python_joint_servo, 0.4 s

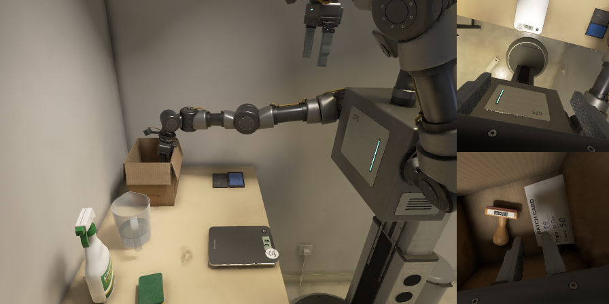R joints 72 9 0 21 -26 -79 18, 787 -327 1007, 22 1 -98, -1 -100 -1, 24. L joints 153 0 -114 74 79 115 -38, 317 -6 1513, 0 0 -100, 0 -100 0, 110. Torso joints 824. Camera 574 720 1623, -6 -88 -47, -100 5 3
right.servo_j([1.263, 0.150, 0.004, 0.360, -0.448, -1.387, 0.316])
right.gripper.move(0.024)
left.servo_j([2.673, 0.005, -1.982, 1.287, 1.380, 2.008, -0.666])
left.gripper.move(0.110)
torso.move(0.824)

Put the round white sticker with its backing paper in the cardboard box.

right.servo_j([1.238, 0.153, 0.053, 0.517, -0.567, -1.495, 0.414])
left.servo_j([2.674, 0.005, -1.982, 1.288, 1.381, 2.007, -0.665])
